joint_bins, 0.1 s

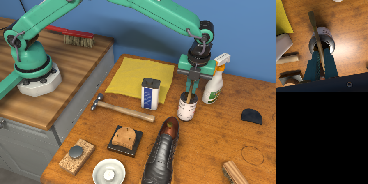R joints -7 51 63 66 -83, 600 68 949, 0 0 -100, 100 -1 0, 10. Camera 604 -533 1498, -23 67 -70, 95 32 0

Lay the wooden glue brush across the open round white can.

128 128 128 127 128 17
